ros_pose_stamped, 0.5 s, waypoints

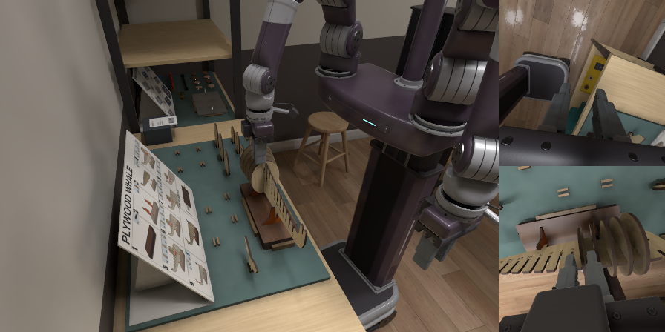R 410 -51 212, 0 0 -100, -18 -98 0, 16. L 287 400 229, 1 -1 -100, 100 0 1, 32. Base. Camera 743 583 708, -35 -73 -59, -90 44 -1
right_pose: {position: {x: 0.4098, y: -0.0513, z: 0.2121}, orientation: {x: -0.996, y: 0.090, z: 0.001, w: 0.001}}
right_gripper: {position: 0.0156}
left_pose: {position: {x: 0.2868, y: 0.3997, z: 0.2289}, orientation: {x: 0.707, y: 0.707, z: -0.001, w: 0.005}}
left_gripper: {position: 0.0317}
base: {forward: 0.0000, left: 0.0000, turn_left: 0.000}

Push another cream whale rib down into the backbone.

right_pose: {position: {x: 0.4103, y: -0.1011, z: 0.2326}, orientation: {x: -0.970, y: 0.244, z: -0.001, w: 0.001}}
left_pose: {position: {x: 0.2868, y: 0.3997, z: 0.2289}, orientation: {x: 0.707, y: 0.707, z: 0.002, w: 0.000}}
base: {forward: 0.0000, left: 0.0001, turn_left: 0.000}
